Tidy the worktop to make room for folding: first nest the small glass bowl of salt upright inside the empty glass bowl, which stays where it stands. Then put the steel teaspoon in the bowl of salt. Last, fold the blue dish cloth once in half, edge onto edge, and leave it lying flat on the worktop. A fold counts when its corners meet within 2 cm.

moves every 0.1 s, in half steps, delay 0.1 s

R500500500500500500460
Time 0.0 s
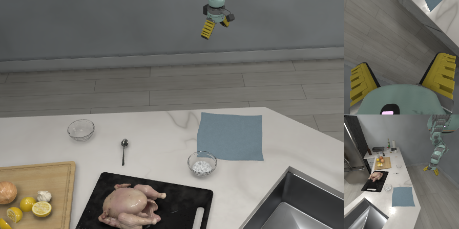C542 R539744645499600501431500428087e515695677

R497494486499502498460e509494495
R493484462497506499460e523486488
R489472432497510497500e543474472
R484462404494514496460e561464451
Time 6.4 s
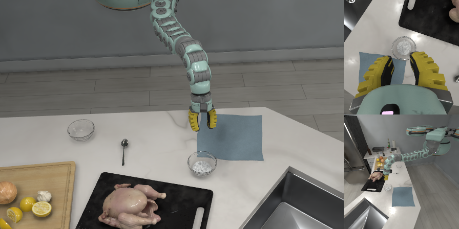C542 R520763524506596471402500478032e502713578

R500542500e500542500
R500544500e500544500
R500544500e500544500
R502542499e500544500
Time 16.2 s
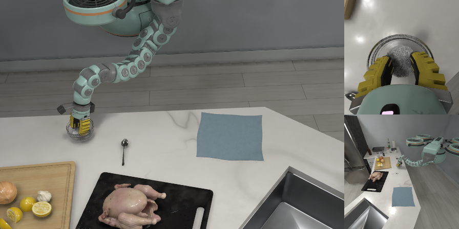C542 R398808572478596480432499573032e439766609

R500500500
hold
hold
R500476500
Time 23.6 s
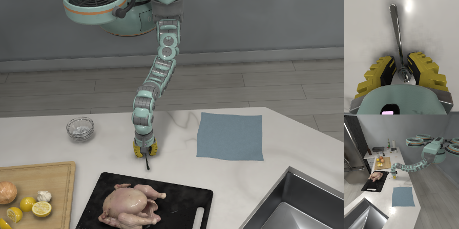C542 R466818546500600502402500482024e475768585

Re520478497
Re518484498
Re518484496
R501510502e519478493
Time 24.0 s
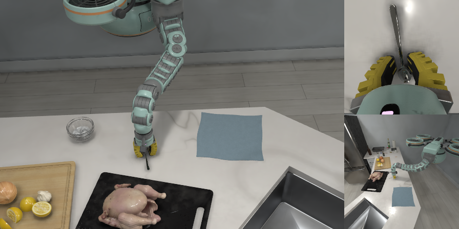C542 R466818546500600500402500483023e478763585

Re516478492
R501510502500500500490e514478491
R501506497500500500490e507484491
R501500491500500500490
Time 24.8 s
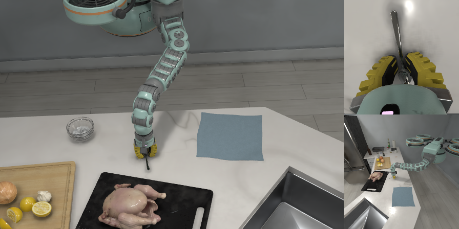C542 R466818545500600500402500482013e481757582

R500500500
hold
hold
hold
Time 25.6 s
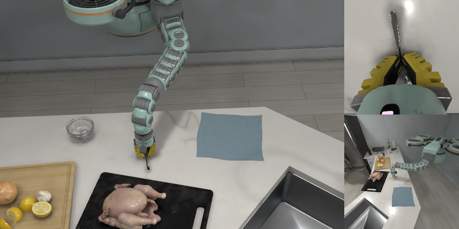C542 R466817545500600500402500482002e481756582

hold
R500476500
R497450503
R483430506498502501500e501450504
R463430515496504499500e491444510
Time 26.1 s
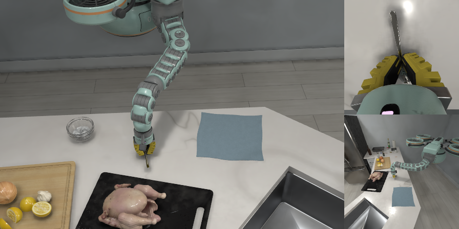C542 R465813545500600500402500483002e481754583

R433442525491506499500
R408460534489508499500
R410476533489508498500
R426482525489506498500
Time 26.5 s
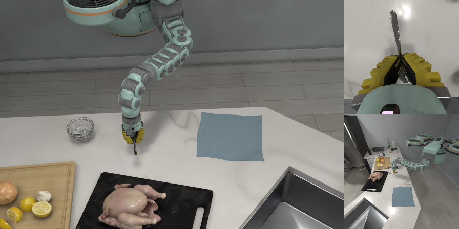C542 R453801550500600494401499487002e475746587

R436484522489504498500e448512533
R432484523487506500500e432538542
R431488526485504501500e420546551
R433490525485504499500e427530553
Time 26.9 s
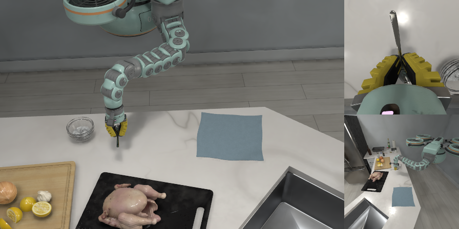C542 R438797555501599485400500491002e464748593

R421488529480504496500e420520557
R404486533472506497500e413518566
R392488542468506498500e408522576
R389488540464506500500e410524577
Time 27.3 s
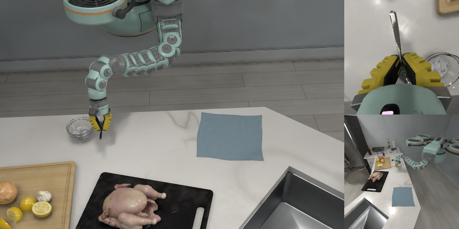C542 R421794560501596471400500495002e447753605

R404490533466506499500e426522568
R425494528472504499500e446516551
R455496516483502500500
hold
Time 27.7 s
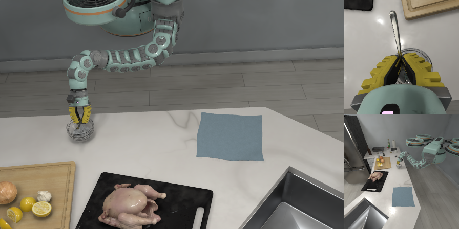C542 R401792568501587450400500498002e432757618

R498500501498500501500
hold
hold
hold
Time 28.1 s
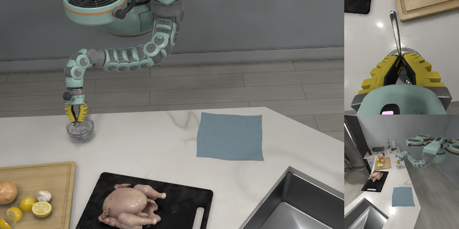C542 R399792569500585447400500499002e430758620

hold
R499520498
R497542499
R496556501
R497554503
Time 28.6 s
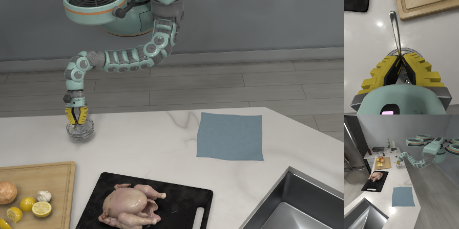C542 R399796568501585447400500498002e430760620

R500544500
R500530500500500500510
R497514499500500500508
hold
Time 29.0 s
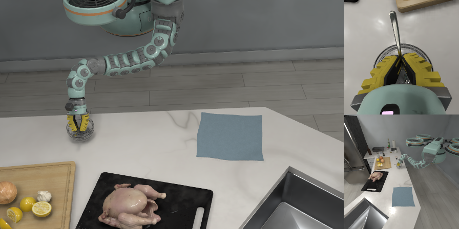C542 R399805569501585447400500499002e431765620

hold
hold
hold
hold
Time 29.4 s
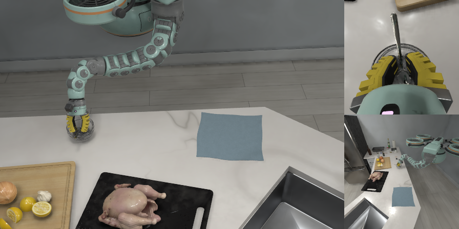C542 R398806569501585447400500499016e431765620

hold
hold
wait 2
R500494500e501496504
R500478500e501482504
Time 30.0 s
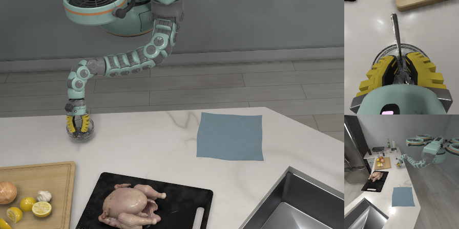C542 R398806569501585447400500499016e431765620

R500460500e501466502
R499454498e501458502
R500454500e501456502
R500458500e501458502
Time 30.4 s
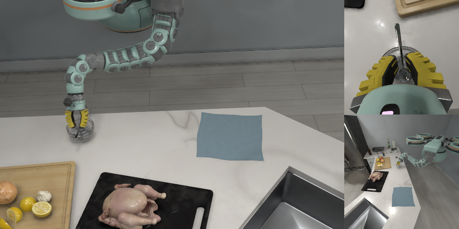C542 R398798568501585447400500499016e431759620

R502460499e503458501
R500458500e503456501
R500462500e503460501
R500476500e503472501
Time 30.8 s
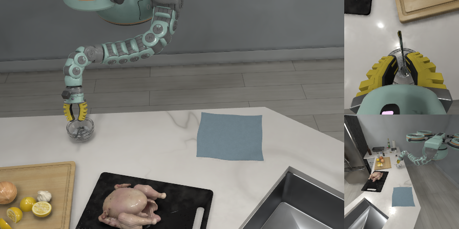C542 R398789569501585447400500499016e431750620

R500492500e501488502
Re501498502
hold
hold
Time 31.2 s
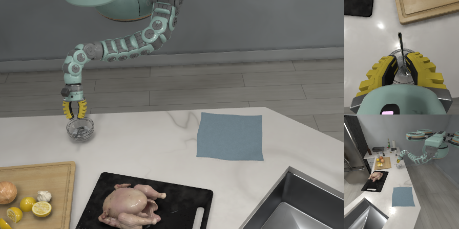C542 R398787569501585447400500499016e431747620

hold
hold
hold
hold
R525502504500502500524
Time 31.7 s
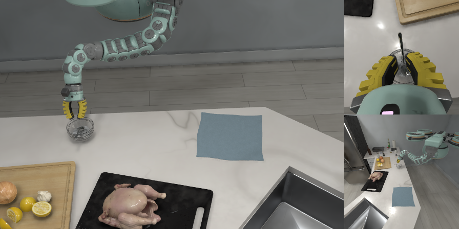C542 R398787569501585447400500499016e431747620

R553504507504502501500
R580512511508500499500
R592512510508500499500
R606514512508502499500
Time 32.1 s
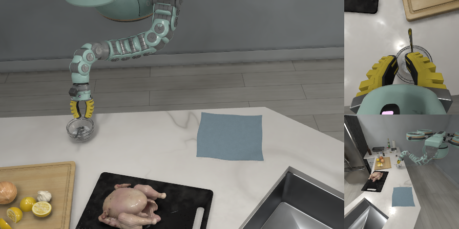C542 R407788570500586449400499500016e434750626

R615514515510502499500
R618516516509502497500
R613516516509502497500e525512519
R610516517510502499500e530526500
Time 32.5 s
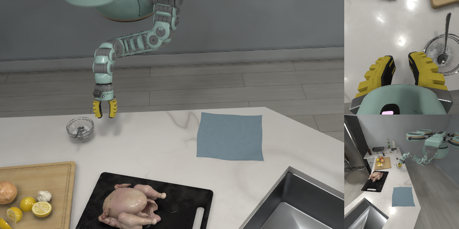C542 R430790573499589455400499501032e439752635

R610510513510502499500e534526488
R620512516512502498500e538516483
R627514518512504498500e543506477
R631514518512504498500e545498472
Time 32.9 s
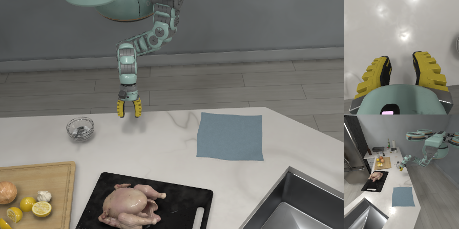C542 R453793576498592461400499502041e446756634

R630514516512502498500e550496460
R630514516512502498500e557498451
R630514516512504498500e565498444
R632514516512502498500e573498441
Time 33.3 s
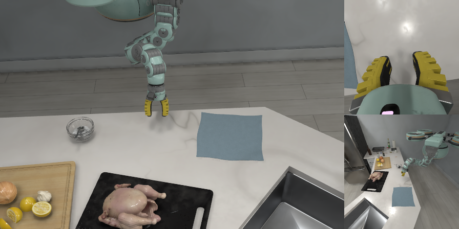C542 R480796580498595469400499504041e457756626

R630514516512502498500e580496443
R629512519510502499500e594504447
R631510518509502497500e604508451
R633512518511502496500e612506457
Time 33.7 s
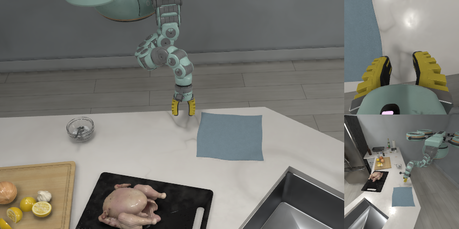C542 R507799583498597477400499506041e474756615

R631512518512502498500e615500467
R633512518512502498500e621498477
R632510516510502499500
R632508516509502497500
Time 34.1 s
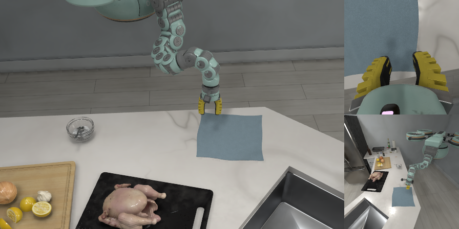C542 R534802587498599486400500508041e497757608

R624510516509502497500
R613510516508502497500
R602508513508500497500
R589506512506500498500
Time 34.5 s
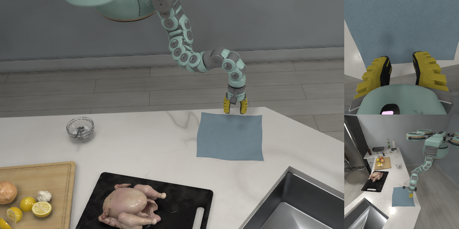C542 R559804590499600493401500511041e523758610

R578504507506500498500
R574504506503500497500
R570504506503500497500
R565504505503502497500
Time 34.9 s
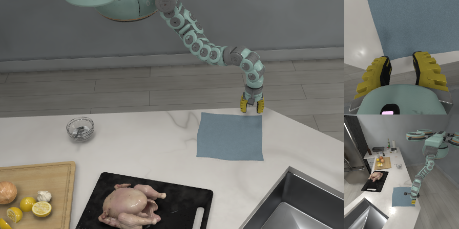C542 R576806593499600498401499511041e543754617

R546500503502500499500
hold
R504498492
hold
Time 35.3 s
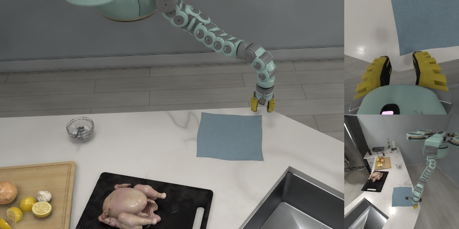C542 R585807595499600501401499511041e555748620

hold
R500500500
hold
R500504500
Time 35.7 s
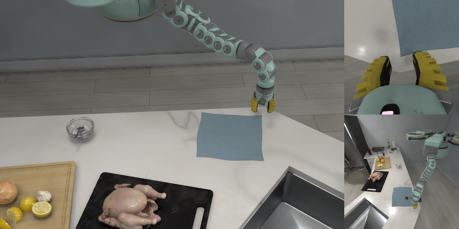C542 R585807594500600500401500511041e555748620

R499520498497500499500
R499536496
R497544499497500499500
R501538497497500499500
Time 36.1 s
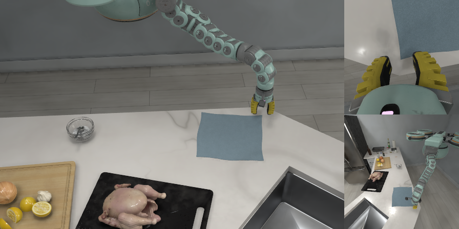C542 R585811594500600499401500511041e555750620

R500534500
R501526497497500499460
R496516501
R490508501
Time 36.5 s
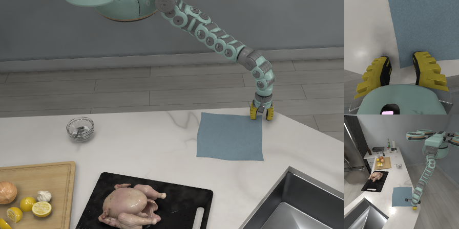C542 R585818594500600498401500511042e556751620

R484510503
R482510504
R480508505e480514505
R482508504
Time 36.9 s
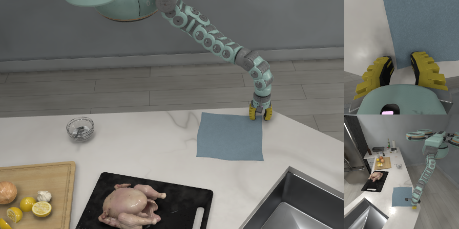C542 R583818594500600497401501511031e553754621

R487506505
R491506503
R493504504
R495502504
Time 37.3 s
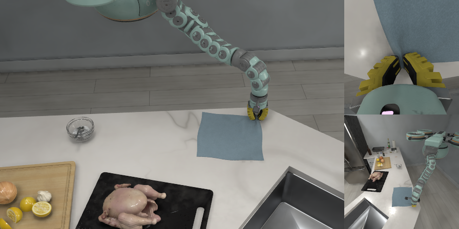C542 R580818594501600497401501511006e549756621

hold
R501500502
hold
hold
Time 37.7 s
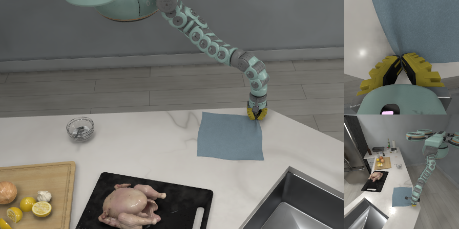C542 R580818594501600497401501511001e549756621

hold
R491476503503500501500
R481450507
R473432507501500497500
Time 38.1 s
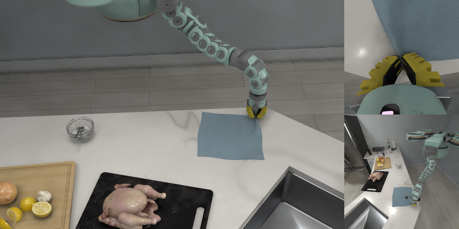C542 R579815595500600498401500511001e548756621

R468430511501500496500
R461442509498500494500
R461460509496500493500e426480477
R459472510493500492500e424488475
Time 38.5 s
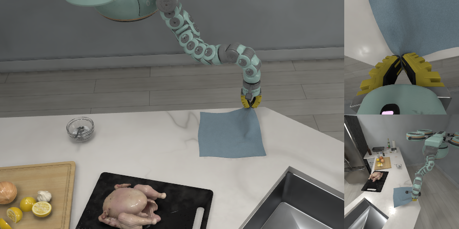C542 R572802596504600496401504512001e535753616

R460474512492500490500e429490478
R457474511492500488500e425492479
R453474510490500489500e423494480
R448474509490500489500
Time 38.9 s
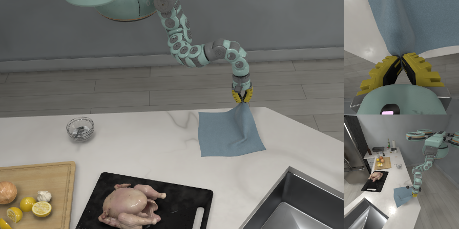C542 R563796598511599489401513511001e520751611

R437484509490500491500e422508493
R422502506492500496500e416522502
R412520503498500501500
R416538502505500509500
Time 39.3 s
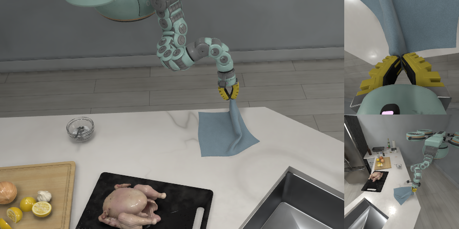C542 R549794600517597483402518509001e504752609

R430546499511502513500
R446544497513500514500e475528508
R468530498510500511500e490528508
R485514501
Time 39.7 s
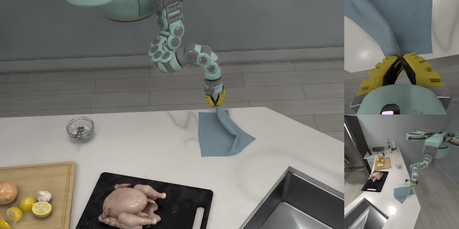C542 R536803600508599490401509511001e493757611

hold
R501498497
hold
hold
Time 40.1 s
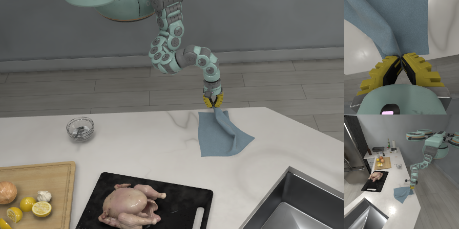C542 R535804600507599491401508511001e492759612

hold
R488516502504496499500
R474530505506492498500
R462540507508490497500
R464542506508490497500e465530522
